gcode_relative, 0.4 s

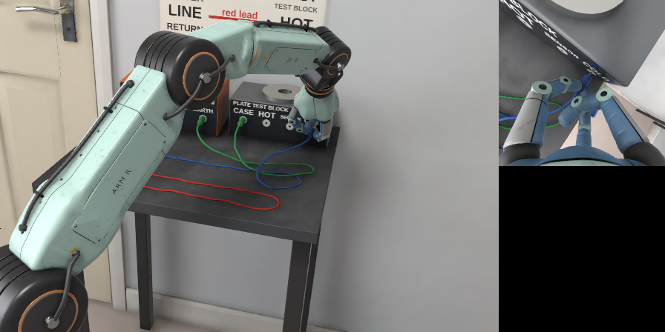R 700 -119 858, 46 19 -87, 38 -92 0, 12, tips 0 -9 140, -18 -10 95, -5 11 145. Camera -393 -497 1366, 80 38 -47, 46 -89 6

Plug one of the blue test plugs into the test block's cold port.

G91 G1 X5.3 Y1.8 Z0.1 A0.0 B0.0 C0.0 S0.0
